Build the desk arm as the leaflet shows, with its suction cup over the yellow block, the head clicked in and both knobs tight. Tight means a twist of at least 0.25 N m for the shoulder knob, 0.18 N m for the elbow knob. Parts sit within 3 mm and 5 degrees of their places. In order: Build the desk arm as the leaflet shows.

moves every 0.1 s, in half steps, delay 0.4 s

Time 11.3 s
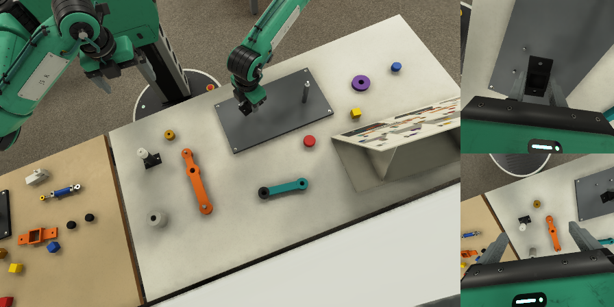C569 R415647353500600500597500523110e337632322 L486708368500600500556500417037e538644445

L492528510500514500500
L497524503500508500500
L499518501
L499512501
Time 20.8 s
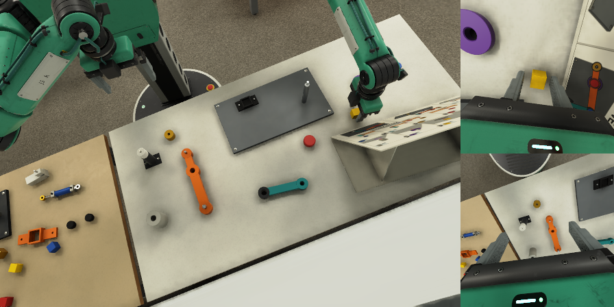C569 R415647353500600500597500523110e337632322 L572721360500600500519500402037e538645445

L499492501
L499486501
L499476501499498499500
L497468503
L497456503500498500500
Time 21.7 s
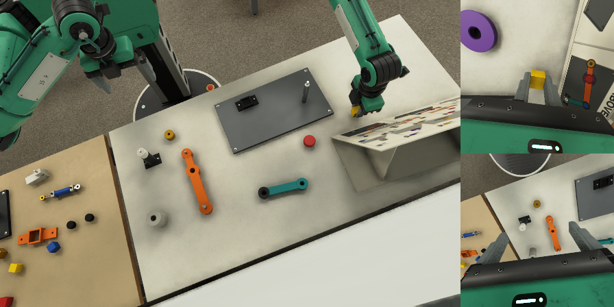C569 R415647353500600500597500523110e337632322 L572717359500600499519499402024e538645445

L469412504500498500500
L454412506501496501500
L443418511
L429432513500498500500
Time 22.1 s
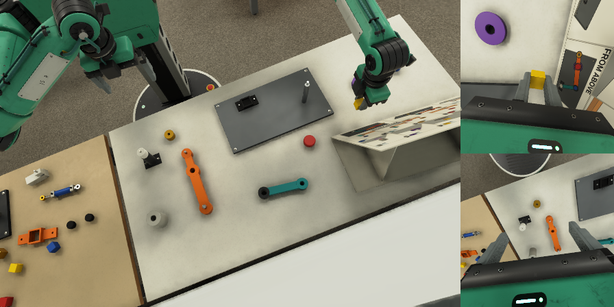C569 R415647353500600500597500523110e337632322 L571702360500600499522499402024e538642448

L417448513500496500500
L410466517
L406482518501498501500
L404494522501498501500
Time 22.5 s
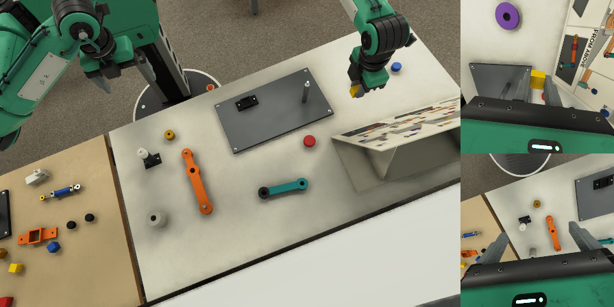C569 R415647353500600500597500523110e337632322 L561684361500600499524499403024e538641452

L404500525501496501500
L403502523
L400500520501496501500
L399500519
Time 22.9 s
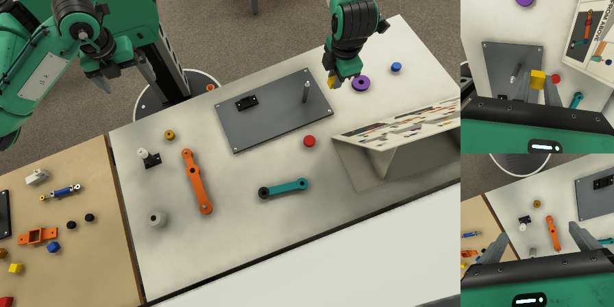C569 R415647353500600500597500523110e337632322 L542678364501600499526499403024e538641457

L399502519500498503500
L401512519499498501500
L407526519500496500500e499496490
L413544517501496501500e499496484
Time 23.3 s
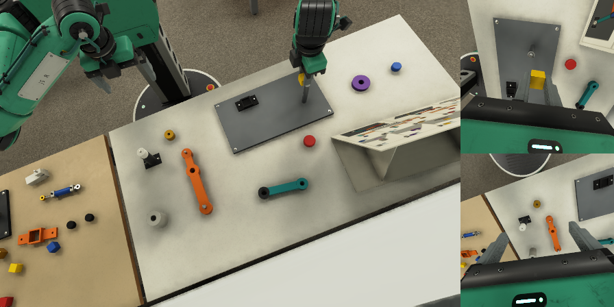C569 R415647353500600500597500523110e337632322 L523679369501600500528500404024e537641459

L419556514e501500483
L424566512500498503500e501506480
L431568511500496500500e501508475
L444568510500496500500e501506475
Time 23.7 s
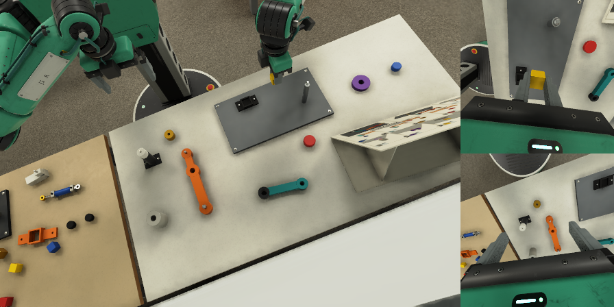C569 R415647353500600500597500523110e337632322 L505682372501600500530499405024e538641458

L456564508
L470558508499498501500
L483552508
L490542504500498500500
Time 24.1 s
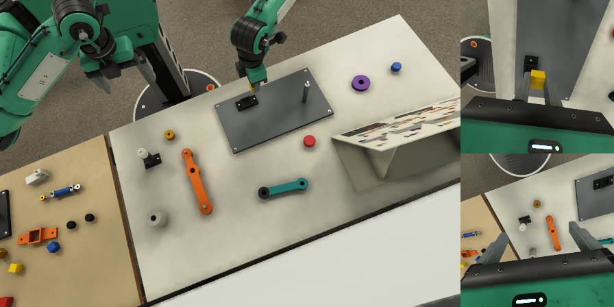C569 R415647353500600500597500523110e337632322 L489697375500600500533500405024e538642453

L494532500500498500500
L497522500500498500500
L499512501
L499504501
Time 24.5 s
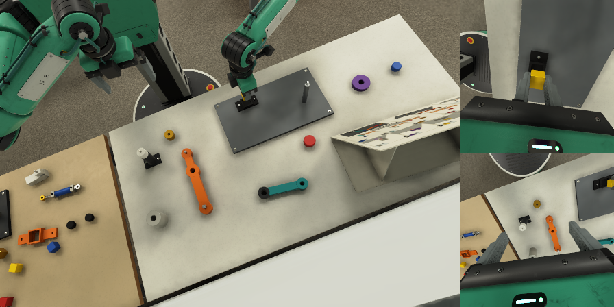C569 R415647353500600500597500523110e337632322 L484709376500600500534500406024e538644450

hold
hold
hold
hold
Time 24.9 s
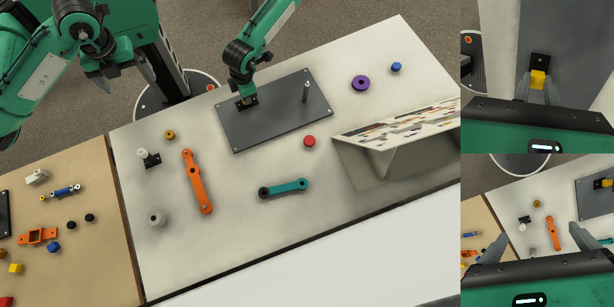C569 R415647353500600500597500523110e337632322 L483714376500600500535500406024e538644449

L500498500
L500500500
L499502501
L499504501
hold
L499502501
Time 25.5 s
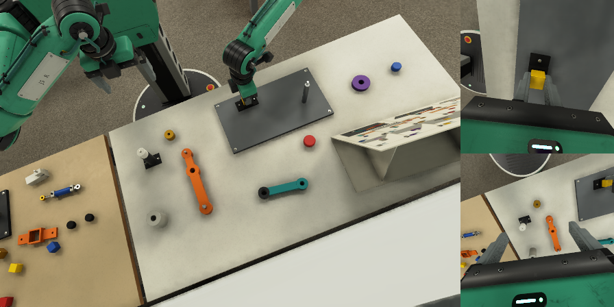C569 R415647353500600500597500523110e337632322 L483714375500600500535500406024e538644449

L496504501
L496504501
L497502503
L499502501
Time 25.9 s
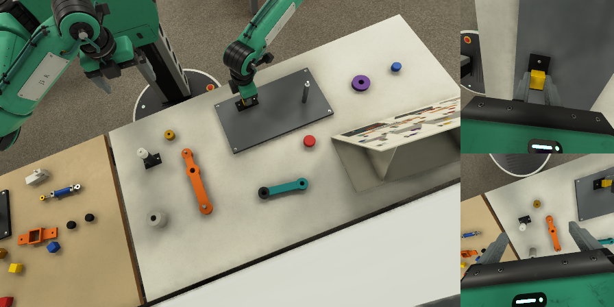C569 R415647353500600500597500523110e337632322 L484715375500600500535500406024e538645449

L499504501
L499504501
L499502501
L499498501
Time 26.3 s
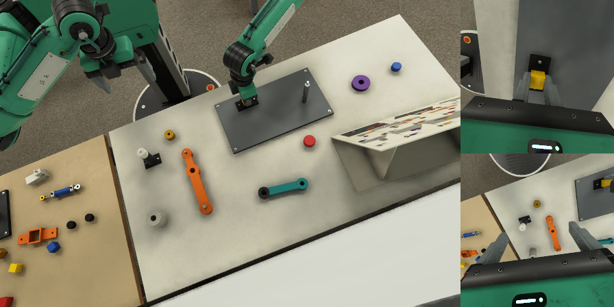C569 R415647353500600500597500523110e337632322 L483716375500600500535500406024e538645449

hold
hold
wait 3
L497498503500500500516
hold
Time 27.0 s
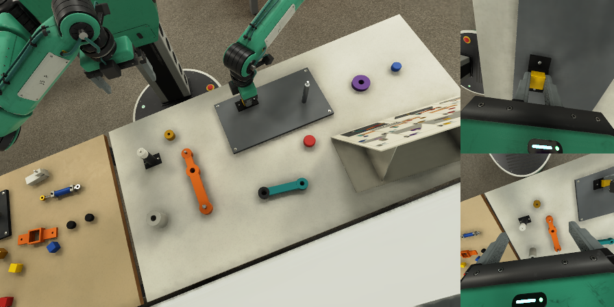C569 R415647353500600500597500523110e337632322 L483716375500600500535500406024e538645449

hold
hold
hold
hold
L499494501
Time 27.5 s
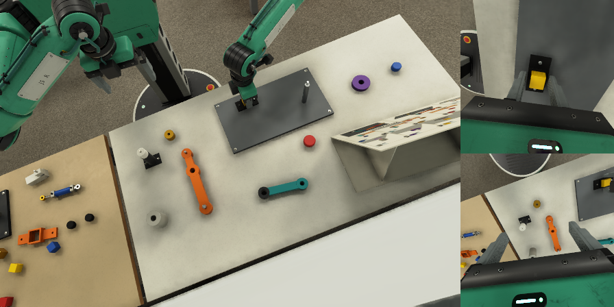C569 R415647353500600500597500523110e337632322 L483716376500600500535500406040e538645449

L499488501
L499478501
L499470501
L500460500
L503452500499500499504
L513444502
L524438505500502497506
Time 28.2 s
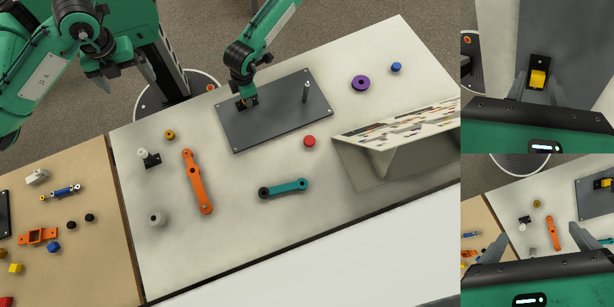C569 R415647353500600500597500523110e337632322 L483713376500600500535500406040e538644450

L538434509502506493500
L549430510502508490503
L559430511502508490500
L566434513501510489503
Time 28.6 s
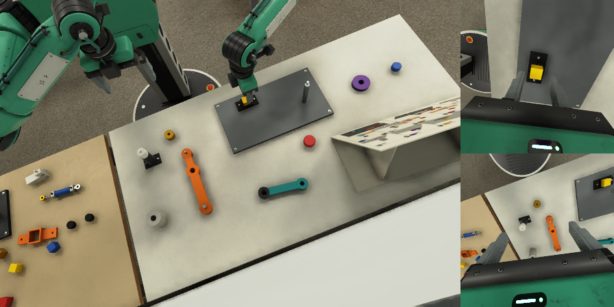C569 R415647353500600500597500523110e337632322 L486703376500600499535499406047e538643453

L576444512502512487500
L584456510502510487504
L592470509502510487500
L593482513502510487503
